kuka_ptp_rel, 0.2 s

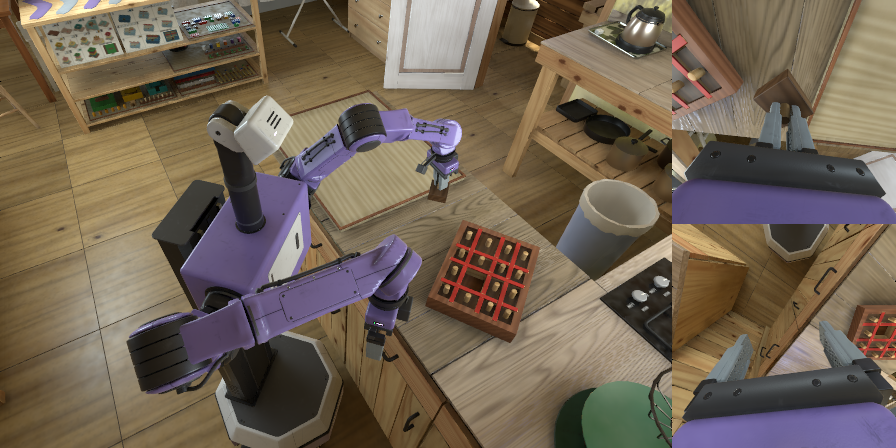R joints 170 31 41 106 4 -107 77, 392 -161 337, 0 0 -100, 0 100 0, 94. L joints 146 -10 -46 106 54 -58 1, 452 485 154, 12 12 -99, -70 72 1, 14. Torso joints 759. Base. Camera 424 -542 1067, -20 63 -75, 96 30 0

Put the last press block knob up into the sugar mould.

R: PTP_REL {A1 0.06, A2 0.00, A3 0.03, A4 0.11, A5 -0.01, A6 0.06, A7 0.05}
L: PTP_REL {A1 1.23, A2 -2.83, A3 5.66, A4 -0.64, A5 -1.93, A6 0.36, A7 5.75}
L: GRIP(9.2)
